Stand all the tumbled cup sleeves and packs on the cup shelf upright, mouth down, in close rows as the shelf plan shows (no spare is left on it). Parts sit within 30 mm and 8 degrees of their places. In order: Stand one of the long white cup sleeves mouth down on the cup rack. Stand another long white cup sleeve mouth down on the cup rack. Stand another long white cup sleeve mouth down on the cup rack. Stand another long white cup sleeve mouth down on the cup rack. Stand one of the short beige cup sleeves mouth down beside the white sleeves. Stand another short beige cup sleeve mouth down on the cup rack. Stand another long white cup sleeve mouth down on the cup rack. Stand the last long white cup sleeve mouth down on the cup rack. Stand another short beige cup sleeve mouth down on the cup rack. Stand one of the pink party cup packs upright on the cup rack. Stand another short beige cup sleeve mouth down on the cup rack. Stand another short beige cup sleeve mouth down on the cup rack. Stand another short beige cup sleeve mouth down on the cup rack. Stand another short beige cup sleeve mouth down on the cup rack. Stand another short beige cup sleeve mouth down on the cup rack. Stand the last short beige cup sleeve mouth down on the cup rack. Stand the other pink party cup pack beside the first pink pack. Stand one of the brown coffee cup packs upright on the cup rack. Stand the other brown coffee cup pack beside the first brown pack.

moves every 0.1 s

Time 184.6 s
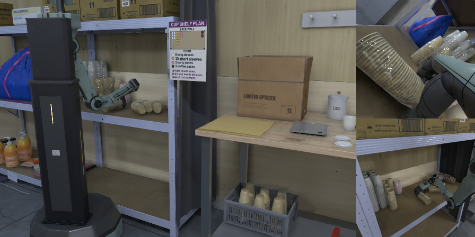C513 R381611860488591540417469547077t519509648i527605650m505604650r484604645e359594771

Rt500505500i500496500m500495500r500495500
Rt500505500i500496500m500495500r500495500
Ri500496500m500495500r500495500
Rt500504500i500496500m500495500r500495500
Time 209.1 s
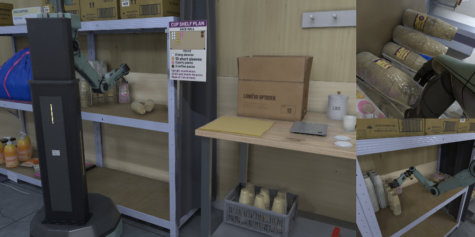C513 R354578926482534592406522474068t515512648i527602650m505596650r484593646e360571811

R503497487
R507495473
R511493462499501502500
R514492455498504504500
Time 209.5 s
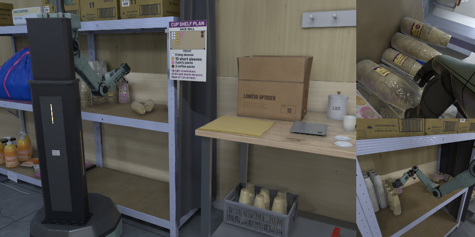C513 R357576916483534592405521475068t514513648i527602650m505596650r484593646e361577805

R518494452495511508500
R521496454492518513500
R523498457491521516500
R524499461491521517500
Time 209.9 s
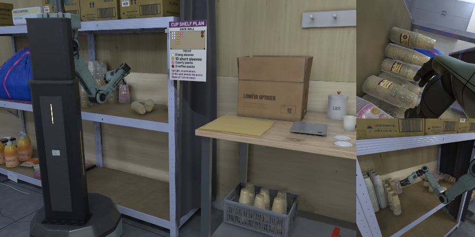C513 R366574895499543590400502498068t514513648i527602650m505596650r484593646e360587788

R523500464491521517500
R523500465491522517500
R523500465491522517500
R523500466492522516500
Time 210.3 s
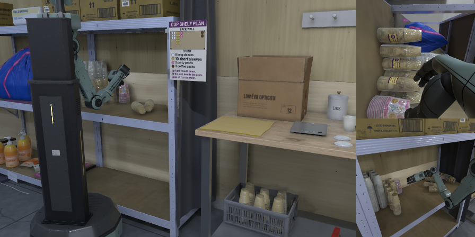C513 R375573881513555583406481527068t514513648i527602650m505596650r484593646e357594775

R523501467493522516500
R523501468493522516500
R524501467493522516500
R525501467493522516500
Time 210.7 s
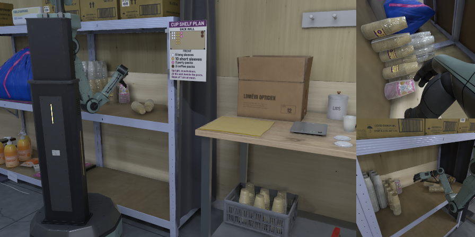C513 R387573865524570567431463562068t514513648i527602650m505596650r484593646e353597765

R525502467494523517500
R524502467495523516500
R524502468495523516500
R524503468495523516500
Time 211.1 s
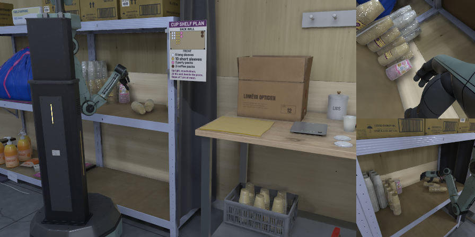C513 R398574851525581552468456584068t514513648i527602650m505596650r484593646e350599758

R524503467495523515500
R524503467495523515500
R524504468496523516500
R523506469497524515500
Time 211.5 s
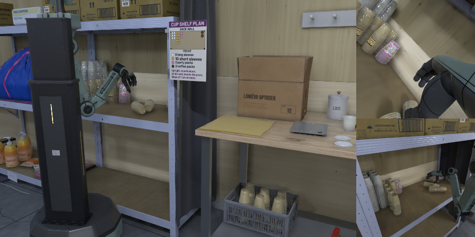C513 R409575837519590539510458590068t514513648i527602650m505596650r484593646e349600755

R522506469497524514500
R521506469497524515500
R521506470498525514500
R521507470499525513500
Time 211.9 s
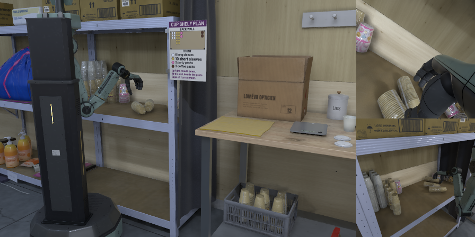C513 R419577823511594531552468579068t514513648i527602650m505596650r484593646e349600753

R519509471499525513500
R517511472499524512500
R514512476499522509500
R511514480499519506500
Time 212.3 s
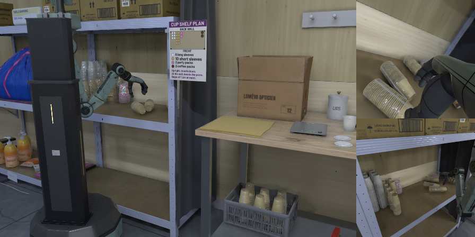C513 R428582811504596529581480555068t514513648i527602650m505596650r484593646e348600751

R507517487500514504500
R505519494500509502500
R502513498499504500500
R500505500
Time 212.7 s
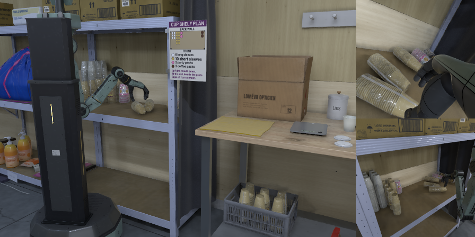C513 R430588807504596528589484542068t514513648i527602650m505596650r484593646e343601749

R500501500
hold
R500502500t505499501i500498500m500505500r500508500
R501513502500501500500t505495501i500502500m500508500r500512500
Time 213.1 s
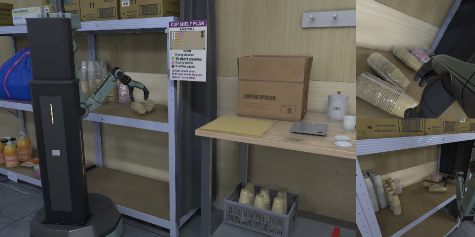C513 R431590807505596528589483542069t517512649i527602650m505598650r484597646e342601749

R502525504t504493500i501505500m500511500r500514500
R503532505500501500500
R503533505
R502525504i500501500
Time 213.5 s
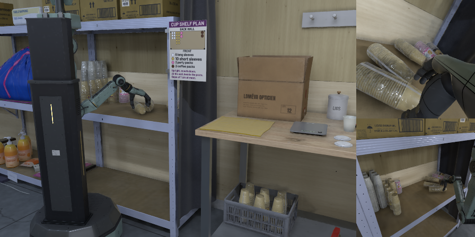C513 R432603810505596527590484541082t519506648i528607650m505607650r484608646e335602746

R502515503
R502513502
R501513502
R500508501
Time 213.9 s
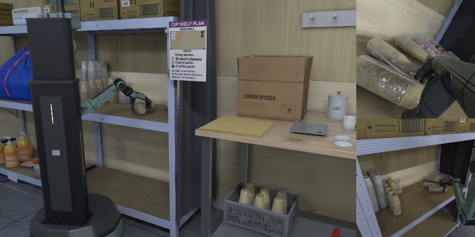C513 R432609811505596528590484540083t519505648i527607650m505607650r484608646e333602745

hold
R500500500
hold
Rt500503500i500498500m500498500r500499500
Rt500507500i500495500m500495500r500496499
Ri500495500
Rt500506500i500495500m500495500r500496500
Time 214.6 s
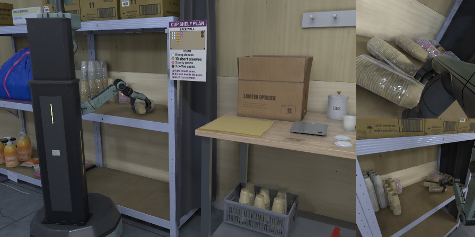C513 R432609811505596528590484540074t519511648i527603650m505603650r484605645e333602745

Rt500505500i500495500m500495500r500495500
Rt500505500i500495500m500495500r500495500
Rt500504500i500495500m500495499r500495500
Rt500504500i500495500m500495499r500495500
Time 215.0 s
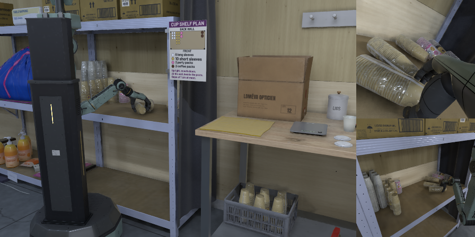C513 R432609811505596528590484540064t519515648i527598650m505598650r484599645e333602745

Rt500499500i499500500m500495500r500495500
Ri500501500m500496500r500495500
Rm500496500r500495500
Rm500499500r500495500
